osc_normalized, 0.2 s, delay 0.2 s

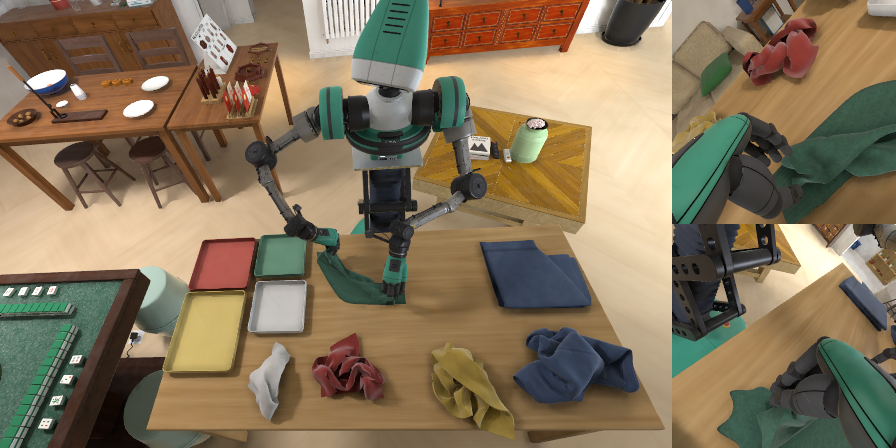R 369 -247 65, 0 -2 -100, -26 97 -2, 0, tips 16 40 126, 22 52 126, 3 50 127, -12 47 122, -28 49 109. L 538 -34 60, -1 0 -100, -97 26 1, 35, tips 15 -22 125, 22 -72 126, 4 -72 125, -13 -74 122, -28 -74 110. Base. Camera 1068 -118 1108, -61 -8 -79, -1 100 -9

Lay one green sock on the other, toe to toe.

[0.000, 0.000, 0.000, 0.000, 0.000, 0.000, 1.00, 0.000, 0.000, 0.000, 0.000, 0.000, 0.000, 0.000, 0.000, 0.000, 0.000, 0.000, 0.000, 0.000, 0.000, 0.000, -0.002, -0.013, -0.051, 0.000, 0.000, 0.000, 0.12, 0.000, 0.000, 0.000, 0.000, 0.000, 0.000, 0.000, 0.000, 0.000, 0.000, 0.000, 0.000, 0.000, 0.000, 0.000, 0.000, 0.000, 0.000]
